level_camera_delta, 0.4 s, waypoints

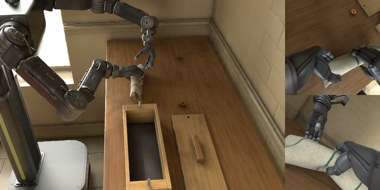R -21 841 1191, 57 80 16, 81 -59 6, 34, tips 12 12 104, 18 62 106, 3 55 105, -10 55 102, -23 53 91. L -8 812 1274, -65 63 -42, -72 -69 6, 57, tips 13 -4 104, 18 -75 105, 3 -74 105, -11 -75 102, -24 -76 91. Base. Camera 893, 0 62 78, 100 0 0

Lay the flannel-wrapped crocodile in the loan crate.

R500500500500500500485t501510499i499491499m500499500r499499500l500499500 L504496509500500500501t500500500i500500500l500501501 B500500500
